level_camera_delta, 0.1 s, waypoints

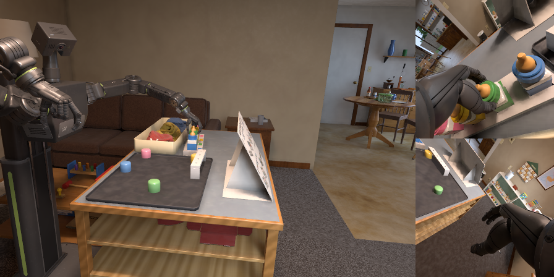R -376 187 730, 0 100 0, 98 0 18, 56, tips 13 5 105, 20 74 105, 5 74 105, -9 34 55, -18 33 50. L -65 415 1586, -2 100 0, -100 -2 -10, 41, tips 12 -13 104, 20 -67 105, 5 -66 105, -9 -35 48, -18 -35 43. Base. Camera 521, 1 27 96, 100 -4 0

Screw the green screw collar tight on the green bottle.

R500500499500500500501t499499500i500500500r500500500l501500499 L501500500499584498486t503474494i499513498m500513496r500499499l501501500 B500501500
